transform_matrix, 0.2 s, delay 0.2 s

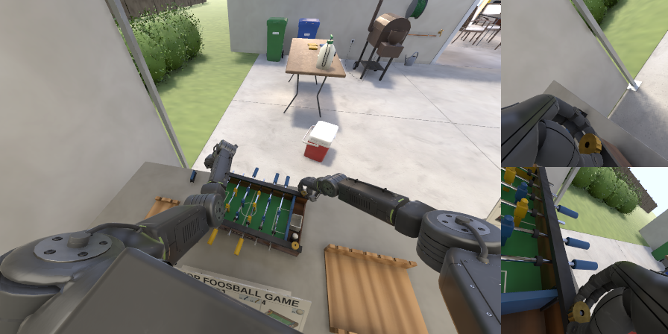R 603 -45 100, 0 -2 -100, 69 72 -1, 20, tips 12 22 104, 20 53 106, 5 55 105, -8 34 56, -18 33 49. L 589 405 102, 0 0 -100, -13 -99 0, 19, tips 14 -23 104, 20 -54 105, 5 -54 105, -8 -34 52, -17 -33 47. Base. Camera 128 30 748, 62 24 -75, 36 -93 0
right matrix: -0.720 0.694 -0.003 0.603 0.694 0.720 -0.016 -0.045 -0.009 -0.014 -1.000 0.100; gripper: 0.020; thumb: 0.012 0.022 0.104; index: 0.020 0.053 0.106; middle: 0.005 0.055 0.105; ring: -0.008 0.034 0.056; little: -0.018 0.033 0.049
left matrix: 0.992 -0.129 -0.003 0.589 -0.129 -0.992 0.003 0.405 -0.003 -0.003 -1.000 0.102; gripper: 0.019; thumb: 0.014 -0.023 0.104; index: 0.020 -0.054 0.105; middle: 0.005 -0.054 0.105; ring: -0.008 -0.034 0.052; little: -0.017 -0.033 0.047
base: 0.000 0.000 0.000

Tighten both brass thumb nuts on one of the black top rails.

right matrix: -0.004 1.000 -0.004 0.602 1.000 0.004 0.000 -0.045 0.000 -0.004 -1.000 0.100; gripper: 0.003; thumb: 0.015 0.035 0.101; index: 0.018 0.045 0.103; middle: 0.005 0.045 0.101; ring: -0.008 0.034 0.051; little: -0.018 0.033 0.046
left matrix: 0.964 -0.266 -0.005 0.589 -0.266 -0.964 0.002 0.405 -0.005 -0.001 -1.000 0.103; gripper: 0.004; thumb: 0.013 -0.037 0.100; index: 0.019 -0.045 0.103; middle: 0.005 -0.047 0.103; ring: -0.008 -0.034 0.049; little: -0.017 -0.033 0.045
